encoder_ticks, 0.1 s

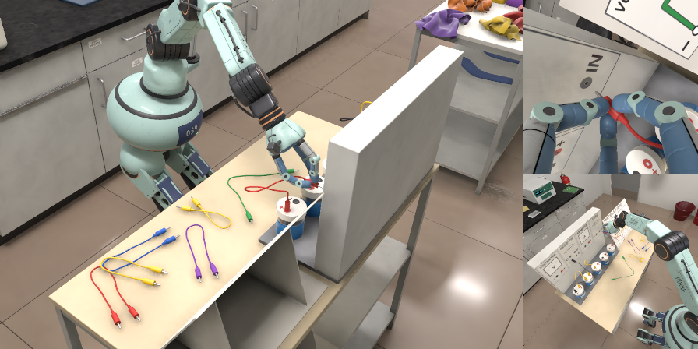R joints 38 38 62 43 39 131, 652 -393 225, 68 -9 -72, -70 18 -69, 8, tips 0 -11 143, 12 4 144, -12 4 144. Torso joints 205. Base. Camera 1004 -1303 984, -37 70 -61, 88 48 2
2477,2479,2757,2534,2486,3537,8,0,-11,143,12,4,144,-12,4,144,205,0,0,2048

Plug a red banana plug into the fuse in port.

2472,2498,2732,2538,2477,3534,0,0,-10,142,5,4,142,-6,3,141,205,0,0,2048
